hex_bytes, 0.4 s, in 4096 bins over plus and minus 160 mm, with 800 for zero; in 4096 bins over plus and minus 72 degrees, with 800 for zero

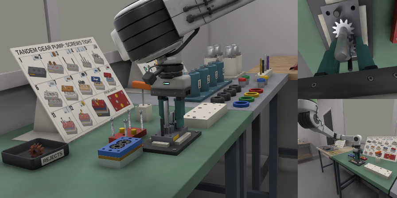R 45 277 972, 0 100 0, -89 0 46, 33. Base. Camera 1169, -1 21 98, 100 6 0

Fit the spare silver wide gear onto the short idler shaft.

7FF7FD8138008008003A1800800800
